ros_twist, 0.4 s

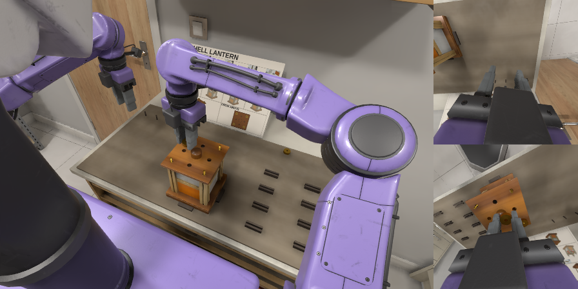R 385 85 227, 0 0 -100, 23 97 0, 26. L 461 345 217, 0 0 -100, 28 96 0, 44. Base. Camera 39 -136 626, 65 26 -71, 40 -92 3

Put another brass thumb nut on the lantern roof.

right_twist: {linear: {x: -0.067, y: 0.060, z: -0.017}, angular: {x: 0.00, y: 0.00, z: 0.42}}
right_gripper: {position: 0.000}
left_twist: {linear: {x: 0.000, y: 0.000, z: 0.000}, angular: {x: 0.00, y: 0.00, z: 0.00}}
left_gripper: {position: 0.044}
cmd_vel: {linear: {x: 0.000, y: 0.000}, angular: {z: 0.000}}
